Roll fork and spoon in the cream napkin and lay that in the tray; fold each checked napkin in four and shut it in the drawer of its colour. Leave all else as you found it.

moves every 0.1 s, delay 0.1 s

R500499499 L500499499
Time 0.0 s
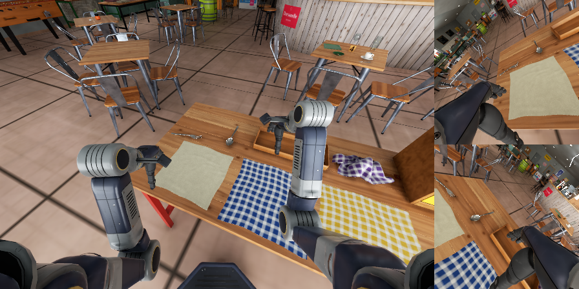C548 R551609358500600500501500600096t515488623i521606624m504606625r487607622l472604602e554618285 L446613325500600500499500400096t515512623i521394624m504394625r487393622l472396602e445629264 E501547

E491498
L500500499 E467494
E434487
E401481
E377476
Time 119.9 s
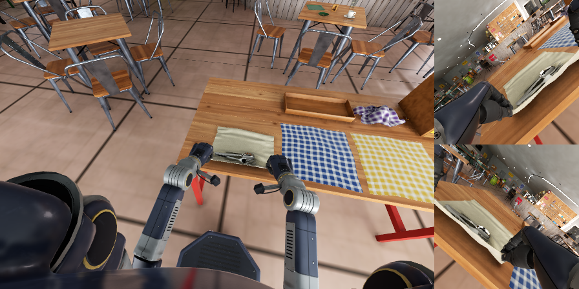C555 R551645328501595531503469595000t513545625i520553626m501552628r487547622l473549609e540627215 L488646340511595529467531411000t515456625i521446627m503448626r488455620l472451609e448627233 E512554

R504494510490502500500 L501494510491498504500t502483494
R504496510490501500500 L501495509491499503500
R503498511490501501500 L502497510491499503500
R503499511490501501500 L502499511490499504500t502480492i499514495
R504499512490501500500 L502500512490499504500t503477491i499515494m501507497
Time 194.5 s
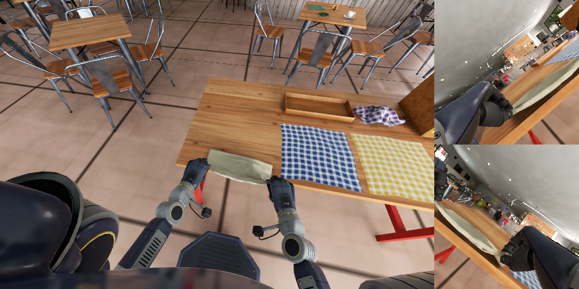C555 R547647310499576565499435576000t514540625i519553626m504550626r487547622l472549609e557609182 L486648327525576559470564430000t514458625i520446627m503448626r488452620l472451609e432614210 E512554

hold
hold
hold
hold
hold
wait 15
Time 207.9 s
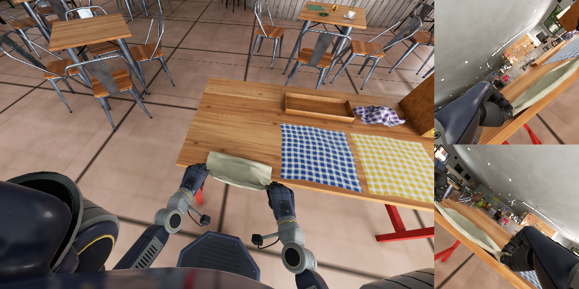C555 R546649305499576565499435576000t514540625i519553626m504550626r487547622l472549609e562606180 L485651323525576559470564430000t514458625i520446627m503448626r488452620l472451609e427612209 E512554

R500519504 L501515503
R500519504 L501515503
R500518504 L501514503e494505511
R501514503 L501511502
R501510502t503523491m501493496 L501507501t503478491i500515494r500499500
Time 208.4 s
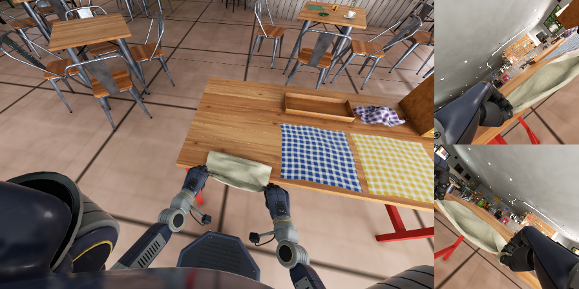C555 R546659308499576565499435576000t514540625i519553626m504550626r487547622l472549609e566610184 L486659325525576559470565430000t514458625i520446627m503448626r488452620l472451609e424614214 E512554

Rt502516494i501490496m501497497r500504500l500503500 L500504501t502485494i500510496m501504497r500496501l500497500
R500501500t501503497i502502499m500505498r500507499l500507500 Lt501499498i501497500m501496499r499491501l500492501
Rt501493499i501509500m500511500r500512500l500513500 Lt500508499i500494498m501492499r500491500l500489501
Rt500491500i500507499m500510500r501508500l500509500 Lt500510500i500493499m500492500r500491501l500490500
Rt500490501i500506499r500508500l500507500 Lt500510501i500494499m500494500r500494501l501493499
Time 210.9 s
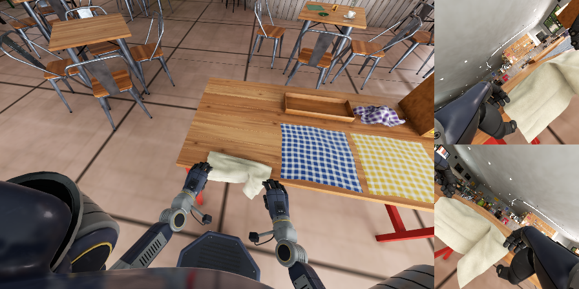C555 R547660308499576565499435576039t515520624i521574625m504574625r487575621l473577609e567610185 L486660325525577559470564430040t515480625i521425625m504426625r488425622l473423609e424615215 E512554

R500499493t500497500i500503500m500502500r500503500l500503500 L496499493t500503500i500498500m500497500r500497500l500497500
R500498490m500502500 L495498490r500498500
R500498488t500497500i500502500m500503500r500503500l500502500 L495498489t500503500i500497500m500497500r500497500l500497500
R500498488 L495498488i500498500
R501498489t500497500i500502500m500503500r500502500l500502500 L495498489t500503500i500497500m500498500r500497500l500498500
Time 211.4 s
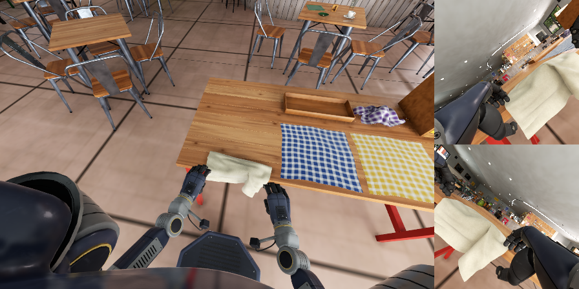C555 R547660303499576565499435576046t515516624i521577625m504578625r487578621l473580609e569607182 L484659320525576559470564430047t515484625i521422625m504422625r488422622l473420609e421611212 E512554

R501499491 L496499491
R500499493m500501500 L497499493i500499500
R500499496
hold
hold
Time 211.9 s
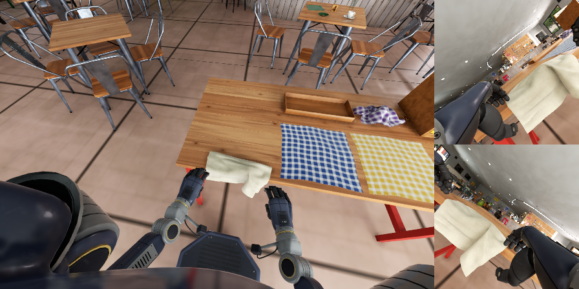C555 R547659300499576565499435576050t515514624i521579625m504579625r487580621l473581609e570604180 L482658317525576559470564430050t514486625i521421625m504421625r488420622l472419609e419609210 E512554

hold
hold
L502495502498500501500t501502500i500497500m500497500r500498500l500497500
L504490503495500502500t501504500i500496500m500496500r500496500l500496500
L506485504494500503500t500505500i500495500m500495500r500496500l501498500
L507482505493500503500r500497500l500497500
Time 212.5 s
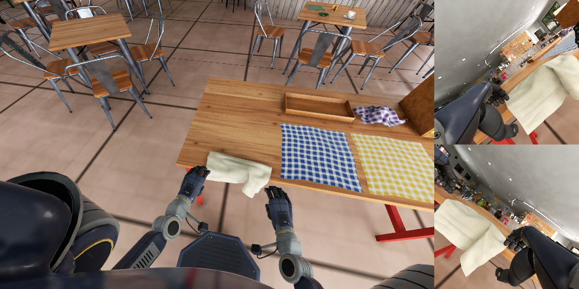C555 R547659300499576565499435576050t515514624i521579625m504579625r487580621l473581609e570604180 L484655318523581555468559426057t515489625i521417625m504417625r487417622l473415609e428609205 E512554

L508480507493500503500t500504500i500496500m500496500r500496500l500498501
L507481507493499503500
L503488505495499502500l500499500e533501499
R499500500 Ll500498499e501503502
L500499501t500503500i500497500m500497500r500497500l500496499
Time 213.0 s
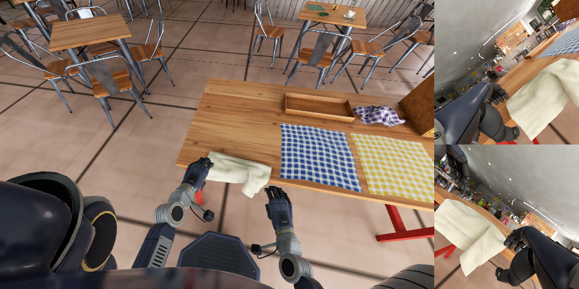C555 R547659300499576565499435576050t515514624i521579625m504579625r487580621l473581609e569604180 L486648320519587546466550420064t515493625i521413625m504413625r487413622l473414610e448609202 E512554

L502493504496500501500e513503504
L506488506493500502500e526505508
L504491505495499502500e514505507
Le496505504
L500499500t500503500i500498500m500498500r500497500l500496499e490504503
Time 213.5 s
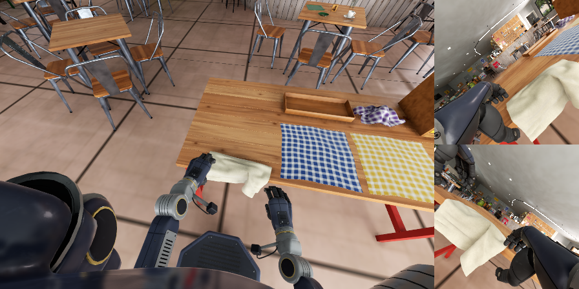C555 R547659300499576565499435576050t515514624i521579625m504579625r487580621l473581609e569604180 L488645322516590541466544417070t515495625i521411625m504411625r487410622l473410609e453612205 E512554

L504497502497500501500e502506508
L508495506493500502500t500503500i500497500m500497500r500497500l500496499e516510515
L512496510492499503500t500503500i500497500m500497500r500498500e516515523
L515498512491499504500t500504500i500496500m500496500r500497500l500498499e506520531
L519499513490499504500l500497499
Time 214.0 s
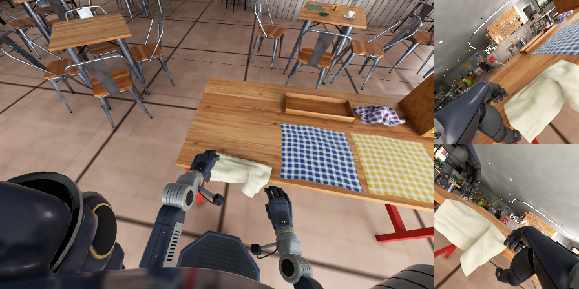C555 R547659300499576565499435576050t515514624i521579625m504579625r487580621l473581609e569604180 L493643325512595530465532412079t515500625i521406625m504406625r487406622l473407608e457618214 E512554

L521500514490499504500t500503500i500497500m500496500r500496500l499495498
L521500513490499503500t500502500
L520500512491499503500l500498499
L519501510492499503500t500503500i500497500m500498500r500498500l500498499
L517503509493499503500
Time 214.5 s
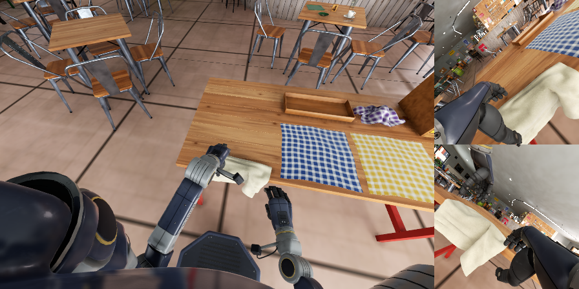C555 R547659300499576565499435576050t515514624i521579625m504579625r487580621l473581609e569604180 L504644332505599513465514407086t515504625i521403625m504402625r487402622l472402606e446630247 E512554

L515503509493499502500
L517501510493499502500t500502500i499498500m500497500r500497500l500498499
L519500510493499502500
L518501508494499502500t500503499i500497500m500496500r500496500l500498499
L513502506496500501500
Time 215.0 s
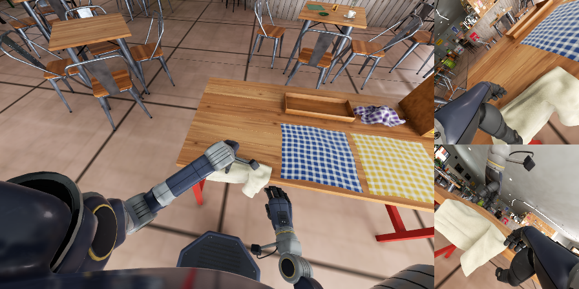C555 R547659299499576565499435576050t515514624i521579625m504579625r487580621l473581609e570604179 L513645336499600500467500406094t515508624i521398625m504399625r487398622l472399604e438624281 E512554

L507504503497500500500
L502507501
L500510500
L500514499
L500516499
